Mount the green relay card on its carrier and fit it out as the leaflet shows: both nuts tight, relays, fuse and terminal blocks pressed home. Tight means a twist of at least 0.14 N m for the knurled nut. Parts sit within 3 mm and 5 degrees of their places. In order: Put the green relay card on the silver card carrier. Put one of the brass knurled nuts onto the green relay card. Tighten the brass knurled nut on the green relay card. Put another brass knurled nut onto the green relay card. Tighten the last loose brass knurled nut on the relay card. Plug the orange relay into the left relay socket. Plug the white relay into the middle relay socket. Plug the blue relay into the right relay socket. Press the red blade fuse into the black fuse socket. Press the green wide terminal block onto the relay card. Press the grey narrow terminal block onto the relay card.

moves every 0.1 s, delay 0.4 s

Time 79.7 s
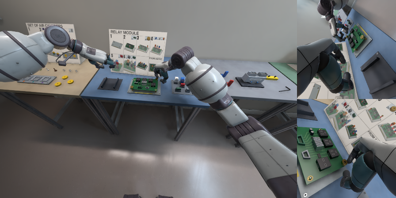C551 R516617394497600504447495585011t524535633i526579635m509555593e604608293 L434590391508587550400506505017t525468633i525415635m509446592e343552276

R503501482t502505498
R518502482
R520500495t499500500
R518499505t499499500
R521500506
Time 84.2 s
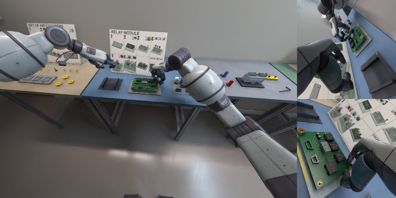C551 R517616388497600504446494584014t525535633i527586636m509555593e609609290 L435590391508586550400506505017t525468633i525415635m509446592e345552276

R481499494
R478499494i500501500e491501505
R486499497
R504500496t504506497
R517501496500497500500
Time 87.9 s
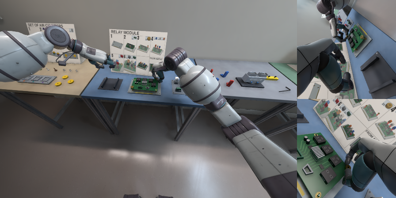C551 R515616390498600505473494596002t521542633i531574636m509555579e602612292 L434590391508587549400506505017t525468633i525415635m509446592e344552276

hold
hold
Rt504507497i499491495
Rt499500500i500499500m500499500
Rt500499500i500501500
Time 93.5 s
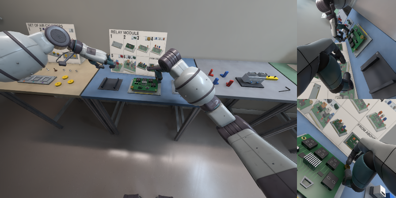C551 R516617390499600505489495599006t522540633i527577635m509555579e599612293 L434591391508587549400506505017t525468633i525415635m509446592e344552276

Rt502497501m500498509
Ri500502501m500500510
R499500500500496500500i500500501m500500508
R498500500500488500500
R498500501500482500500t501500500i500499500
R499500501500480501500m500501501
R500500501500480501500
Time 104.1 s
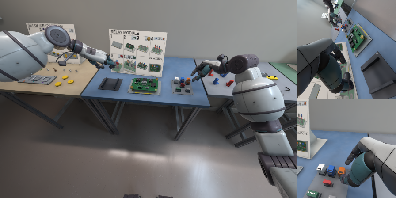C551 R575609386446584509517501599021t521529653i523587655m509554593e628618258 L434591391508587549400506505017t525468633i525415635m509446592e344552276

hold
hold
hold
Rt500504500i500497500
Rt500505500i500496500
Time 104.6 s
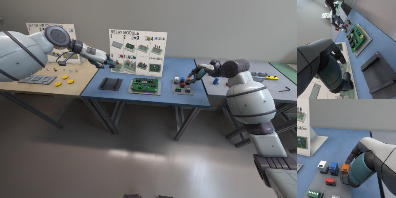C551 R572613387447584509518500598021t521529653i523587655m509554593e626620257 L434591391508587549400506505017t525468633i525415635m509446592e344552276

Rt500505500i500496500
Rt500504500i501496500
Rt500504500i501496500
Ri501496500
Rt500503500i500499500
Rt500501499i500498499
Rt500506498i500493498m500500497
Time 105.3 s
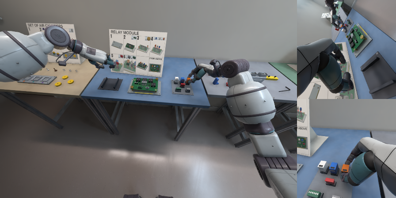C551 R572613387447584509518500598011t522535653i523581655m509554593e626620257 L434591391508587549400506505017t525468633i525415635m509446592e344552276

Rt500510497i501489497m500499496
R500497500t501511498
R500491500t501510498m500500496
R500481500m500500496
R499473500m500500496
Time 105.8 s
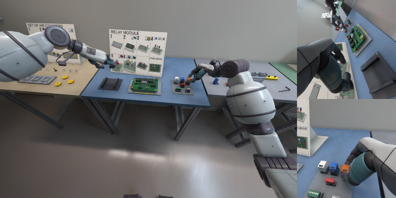C551 R572613387447584509518500598010t521537653i523580654m509554591e626620257 L434591391508587549400506505017t525468633i525415635m509446592e344552276

R489470501m500500496
R472475501
R456484501m500500496
R447493501
R444498501m500500497
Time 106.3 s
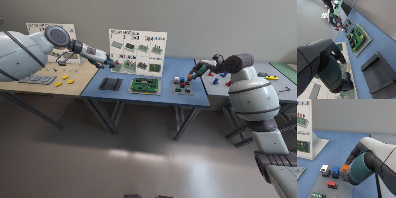C551 R571603387447584510518500598009t521537653i523579654m509554585e627617262 L434590391508587550400506505017t525468633i525415635m509446592e344552276

R443500501
R443500501499500501500m500501498
R443500501
R443499501
R443500500
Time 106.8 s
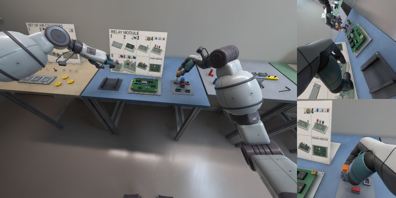C551 R543599387447584509518501598009t521537653i523579654m509554580e615619272 L434591391508587549400506505017t525468633i525415635m509446592e344552276

R443500501
R443500501
R443500501
R443500501
R446502500e466500515
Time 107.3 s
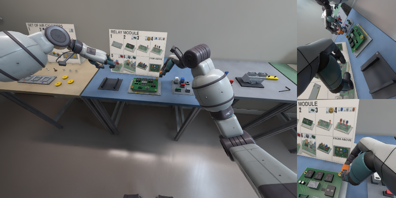C551 R517599388446584508518502598009t521537653i523579654m509555579e598622283 L434591391508587549400506505017t525468633i525415635m509446592e344552276

R452502500
R464504500
R478509500
R490510500
hold
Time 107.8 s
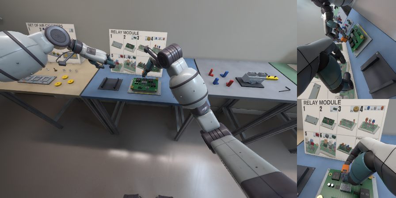C551 R489599388446584508518502598009t521537653i523579654m509555579e580623291 L434591391508587549400506505017t525468633i525415635m509446592e344552276

hold
hold
hold
R501500501498499500500
R503501501497499500500
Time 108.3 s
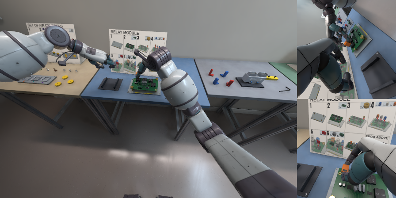C551 R483602388446584509518501598009t521537653i523579654m509555579e575624291 L434590391508587549400506505017t525468633i525415635m509446592e344552276

R503501501
R502503500
R500502500
R500503500
R500503500
R500504500
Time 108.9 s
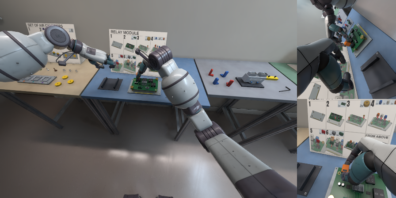C551 R484603388446584506517504598009t521537653i523579654m509555579e576624292 L434590391508587549400506505017t525468633i525415635m509446592e344552276

hold
R500503500499500500500
hold
hold
R500503500499500499500t502513497i502487497m500501500
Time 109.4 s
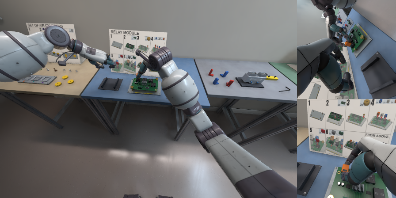C551 R484604388446584506517504598009t522537653i523579654m509555579e576624291 L434590391508587550400506505017t525468633i525415635m509446592e344552276

R500505500499499498500t503522493i504478493m500501501
R500507500499499498500t503527490i505473490
R500510500t502528490i504472490m500501500
R499513500m500500499
R499516500
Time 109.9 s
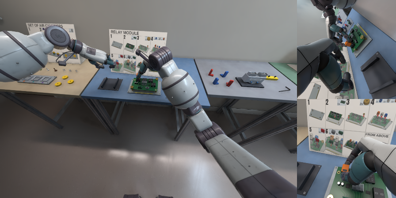C551 R484604388447584505517505598009t522538653i524579654m509556579e576624292 L434590391508587550400506505017t525468633i525415635m509446592e344552276

hold
hold
R500507500
R500503500
R499500501
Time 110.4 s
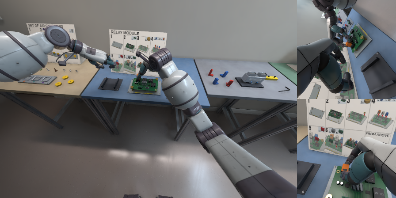C551 R484606389447585505516504599008t523538653i523579654m509556579e576624291 L434590391508586550400506505017t525468633i525415635m509446592e344552277

R499499501
R500499500
hold
hold
R500501500t501515496i502485496
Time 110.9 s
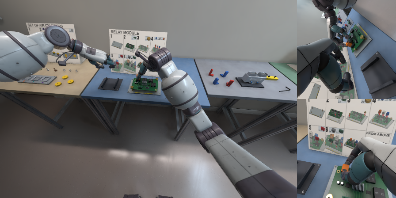C551 R484605388447585504516505599009t522538653i523579654m509556579e576624291 L434590391508587549400506505017t525468633i525415635m509446592e344552276

R500502501t501500500i500499500
Rt500499500i500501500
hold
Rt500500499i500501500
Ri500501500
Rt500496500i499505500m500500501
Rt499493501i499506500m500499506
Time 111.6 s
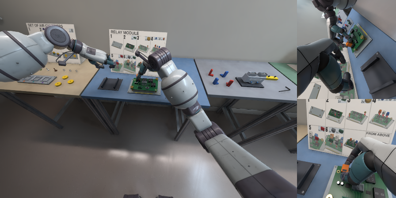C551 R484606389447585504516505599012t522535653i523581655m509556579e575624291 L434590391508587550400506505017t525468633i525415635m509446592e344552276

R500500500m500498509
Rt499497500i500502500m500498509
Rm500500504
R502497500m500500503
R506492499m500500503
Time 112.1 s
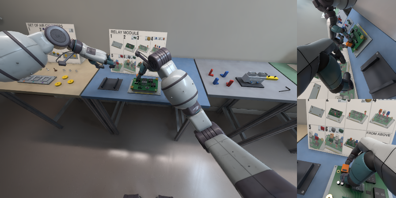C551 R484606389447585504516505599021t522529653i522587655m509554586e575624291 L434590391508587549400506505017t525468633i525415635m509446592e344552276

R513486499m500500503e511493504
R521481499m500500503
R533482500m500501502
R545489500500500500500
R552496500501500499500
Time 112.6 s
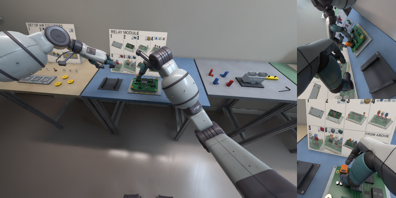C551 R487602388448585504516505599020t521529653i523587655m509554591e577623292 L434590391508587549400506505017t525468633i525415635m509446592e344552276

R556500500
R557502500501500499500
R557503500e539498480
R556503500501500499500e538496479
R556504500e536496478
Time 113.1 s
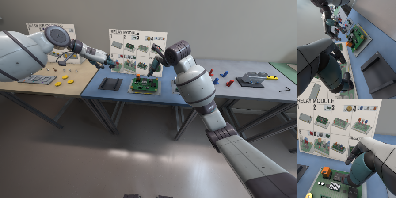C551 R508598388448585506517504599020t521529653i523587655m509554593e592621288 L434590391508587550400506506017t525468633i525415635m509446592e344552276

R556503500501501499500
R557503500
R552506500
R544513500501500500500
R527520501
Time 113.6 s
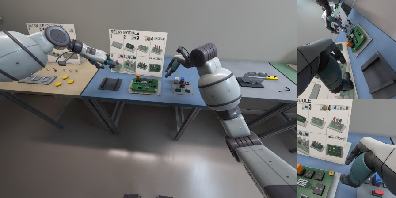C551 R540600388450586508517501598020t521529653i523587655m509554593e610620277 L434591391508587550400506505017t525468633i525415635m509446592e344552276

R506523502
R492522502
R488519502
R492512501
hold
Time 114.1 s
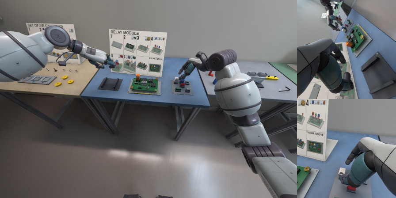C551 R555607389450586508517500599020t521529653i523587655m509554593e618620268 L434590391508587550400506505017t525468633i525415635m509446592e344552276

hold
hold
hold
Rt500501500i500498500
Rt500504500i500495500
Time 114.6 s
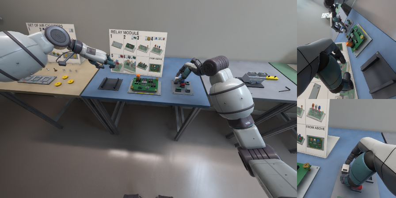C551 R552612389450586508517500598020t521529653i523587655m509554593e616623267 L434591391508587549400506505017t525468633i525415635m509446592e344552276

hold
Ri501495500
Rt500503500i501495500
Rt500503500i501495500
Rt500503500i500495500
Rt500499500i500499500
Rt500504499i500495498m500500499
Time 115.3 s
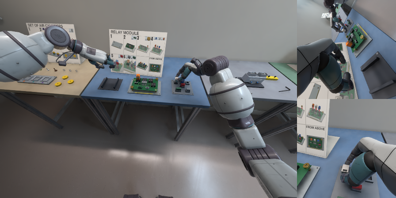C551 R552612389450586508517500598014t522533653i523581655m509554593e616623267 L434591391508587549400506505017t525468633i525415635m509446592e344552276

Rt500508498i501491497m500499496
R500500500t501511498i502489497
R500494500m500500496
R500486500t501511497m500500496
R499475500i501489497m500500496
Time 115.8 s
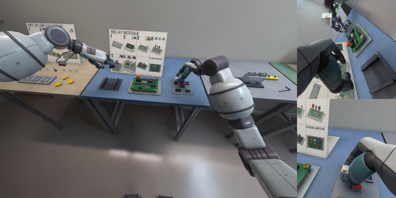C551 R552612389450586508517500598011t521534653i523578654m509554592e616623267 L434591391508587549400506505017t525468633i525415635m509446592e344552276

R495470500m500500496
R480472499
R462479499t501510498m500500496
R448489499
R443496499m500500496
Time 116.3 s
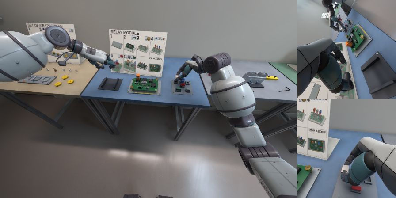C551 R551605389450586509517500598010t521535653i524578655m509554586e617620271 L434591391508587549400506505017t525468633i525415635m509446592e344552276

R442500498
R442500497
R442500497m500502499
R442500498e466502518
R447502498e469501515
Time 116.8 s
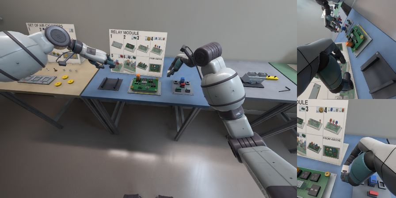C551 R530598388450586508517501598010t521535653i523577655m509554580e603620281 L434591391508587549400506505017t525468633i525415635m509446592e344552276

R455503498
R470508499
R483511499
R494509500
R498503500500499501500
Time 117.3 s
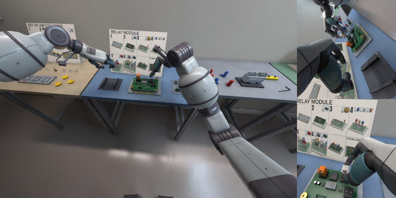C551 R501599387450586508517500598011t521535653i523577655m509556579e587622289 L434591391508587549400506505017t525468633i525415635m509446592e344552276

R500500500
hold
hold
R500501502496501501500
R500502503493501502500
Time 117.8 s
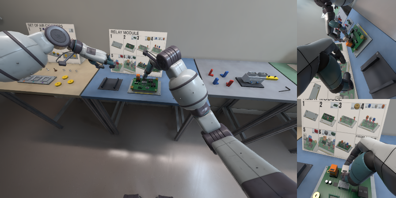C551 R495602387449586508517501599011t521535653i523577655m509556579e584623289 L434591391508587549400506505017t525468633i525415635m509446592e344552276

R500502503495500502500
R501503501
R501502500
R500502500
R500503500
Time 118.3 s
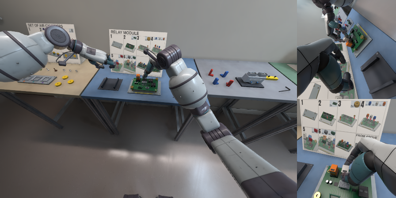C551 R495602388448585503517507598011t521535653i523577655m509556579e582623290 L434591391508587549400506505017t525468633i525415635m509446592e344552276

R500505500
hold
hold
hold
R501504500499500501500t502519495i503482494m500499501
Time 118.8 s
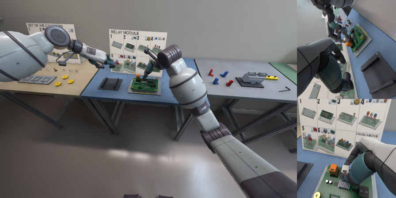C551 R495603388447585503517507598011t521535653i523577655m509556579e582623290 L434591391508587550400506505017t525468633i525415635m509446592e344552276

R501506500498500501500t503528491i505473490
R501508500498500501500t503529490i505472489
R500510500m500500499
R500513500i504472489
R499516500m500501499
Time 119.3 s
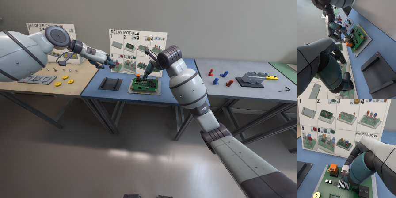C551 R495604388447585503517508598010t522536653i524577654m509556579e583624289 L434591391508587550400506505017t525468633i525415635m509446592e344552276

R499515500
hold
R500506500
R500502500
R499500501
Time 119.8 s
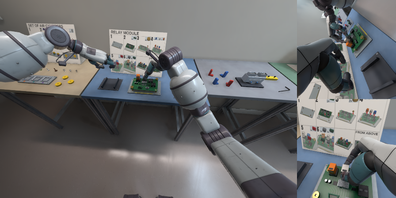C551 R495606388446584502517508598009t523536653i525577654m509556579e583625289 L434590391508586550400506505017t525468633i525415635m509446592e344552276

R499499500
hold
R500499500
hold
hold
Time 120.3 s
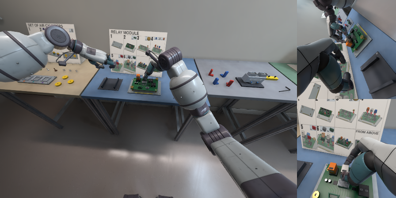C551 R495606388446584502517509598009t522536653i525577654m509556579e582624289 L434591391508587549400506505017t525468633i525415635m509446592e344552276

R500501500t501515496i501485495
Rt501500500i500499500
R500502500t500499500i500501500
hold
Rt500500499i500501500
Rt500499500
Rt500496500i500505500m500500501
Rt500494501i499507500m500499506
Ri498507500m500500507
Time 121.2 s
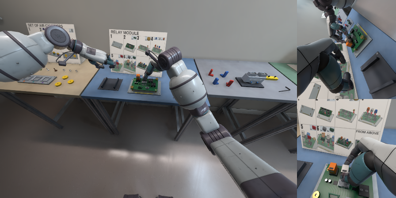C551 R495606388446584502517509598013t522534653i524579655m509556579e582624289 L434591391508587549400506505017t525468633i525415635m509446592e344552276

Rt499498500i498503500m499500507
Rm499500507
R502497500i500501500m500499506
R506492500m500499505
R513486500
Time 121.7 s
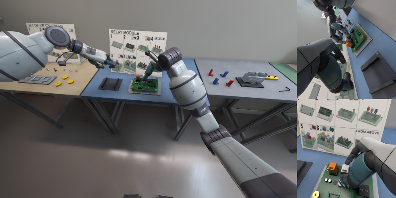C551 R495606388446584501517509598022t522529653i523587655m509556586e582624289 L434591391508587549400506505017t525468633i525415635m509446592e344552276

R521482500m500500502
R532482499501501499500e523491500
R543488499
R552495499501500498500
R555500500501499498500
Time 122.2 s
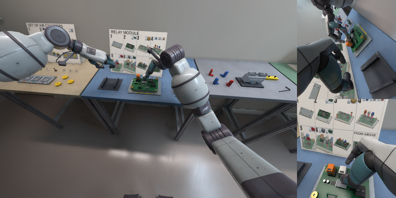C551 R501600388446584502517509598021t521529653i523588655m509554592e585623289 L434591391508587549400506506017t525468633i525415635m509446592e344552276

R556502500502500498500
R555503500502500498500
R555503499502500498500
R555503499502500498500
R556504499501500498500
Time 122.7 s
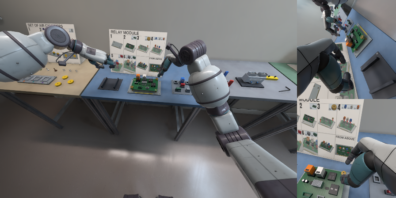C551 R528599387449586505518505598021t521529653i523588655m509554593e601620283 L434591391508587550400506505017t525468633i525415635m509446592e344552276

R556503500501500497500
R551506500502500498500
R542513500502500498500
R525520500
R506524502
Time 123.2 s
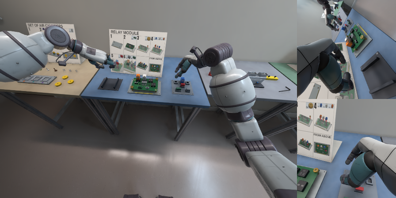C551 R553600387452588507518502598021t521529653i523588655m509554593e617618272 L434590391508587550400506505017t525468633i525415635m509446592e344552276

R493523502
R490519502
R493511501
R497506500
hold
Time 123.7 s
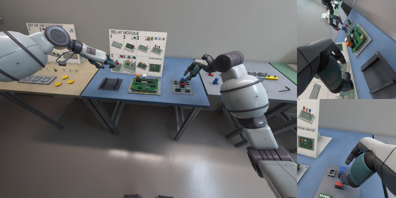C551 R563610388454588508518500598021t521529653i523588655m509554593e622620264 L434590391508587549400506505017t525468633i525415635m509446592e344552276

hold
hold
Rt500501500i499498500
Rt500504500i500495500
Ri500495500
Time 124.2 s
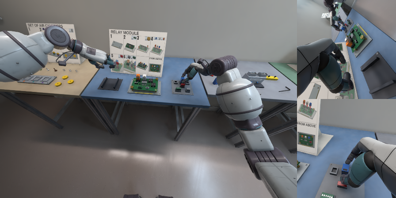C551 R562613388454588508518500598021t521529653i523588655m509554593e621621264 L434590391508587549400506505017t525468633i525415635m509446592e344552276

Ri501494500
Rt500503500i501494500
Rt500503500i501494500
Ri500494500
Rt500499500i500498499
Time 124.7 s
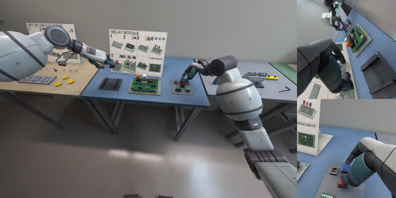C551 R562613388454588508518500598015t521533653i523583655m509554593e621621264 L434590391508587549400506505017t525468633i525415635m509446592e344552276

Rt501503499i501495498m500500499
Rt501508498i502491497m500499496
R500499500t501512497i501489497
R500493500m500500496
R500486500m500500496
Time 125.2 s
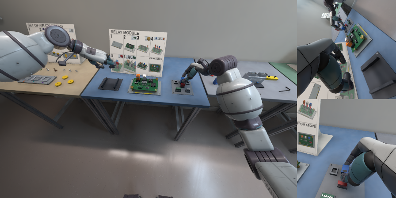C551 R562613388454588508518500598012t521533653i523578655m509555593e621621264 L434591391508587549400506505017t525468633i525415635m509446592e344552276

R499476500m500500496
R495471500m500500496
R479472499m500500496
R462480498
R448489498t501510498m500500496e478501522
